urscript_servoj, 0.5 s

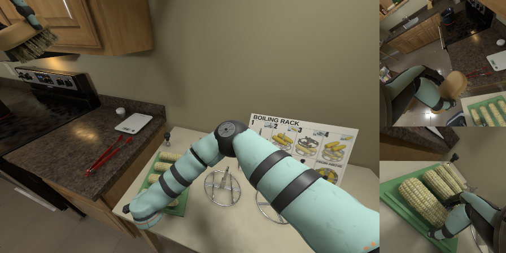R joints 101 5 -107 99 -150 98 -68, 365 76 894, 0 0 -100, 96 -29 0, 55, tips 13 5 104, 18 73 105, 3 73 105. L joints 161 61 -123 72 -123 154 -126, 418 264 1449, 18 -30 -94, 1 -95 31, 37, tips 13 -13 105, 18 -62 105, 4 -63 105. Torso joints 301. Base. Camera 119 -5 1445, 80 -7 -60, -8 -100 1
servoj([1.7692, 0.0829, -1.8744, 1.7325, -2.6173, 1.7134, -1.1899]) # right
rq_move(82) # right
set_thumb([0.013, 0.005, 0.104]) # right
set_index([0.018, 0.073, 0.105]) # right
set_middle([0.003, 0.073, 0.105]) # right
servoj([2.8053, 1.0648, -2.1407, 1.2490, -2.1545, 2.6864, -2.1935]) # left
rq_move(137) # left
set_thumb([0.013, -0.013, 0.105]) # left
set_index([0.018, -0.062, 0.105]) # left
set_middle([0.004, -0.063, 0.105]) # left
set_torso([0.301])
set_base([0.000, 0.000, 0.0000])

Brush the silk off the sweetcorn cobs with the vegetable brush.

servoj([1.7693, 0.0826, -1.8741, 1.7319, -2.6165, 1.7133, -1.1908]) # right
rq_move(132) # right
set_thumb([0.013, 0.014, 0.104]) # right
set_index([0.018, 0.064, 0.105]) # right
set_middle([0.003, 0.064, 0.105]) # right
rq_move(183) # left
set_thumb([0.016, -0.043, 0.096]) # left
set_index([0.017, -0.042, 0.098]) # left
set_middle([0.004, -0.053, 0.103]) # left
set_base([0.000, 0.000, 0.0003])
